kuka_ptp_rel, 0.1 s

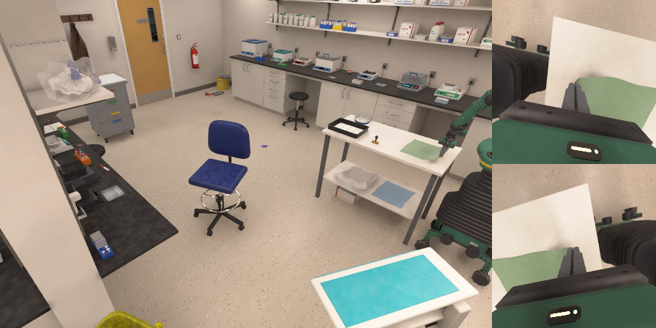R joints 6 26 8 132 -11 20 -79, 393 -191 77, 5 0 -100, -100 -1 -5, 3. L joints -3 27 12 130 -17 22 -60, 392 119 77, 4 0 -100, 100 0 4, 3. Torso joints 707. Base. Camera 2 2653 1261, 62 -57 -54, -68 -74 0

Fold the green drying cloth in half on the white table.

R: PTP_REL {A1 1.36, A2 -4.03, A3 1.65, A4 2.84, A5 1.63, A6 1.36, A7 -1.12}
R: GRIP(1.9)
L: PTP_REL {A1 0.88, A2 -3.88, A3 1.35, A4 2.57, A5 1.47, A6 1.63, A7 -0.69}
L: GRIP(1.8)
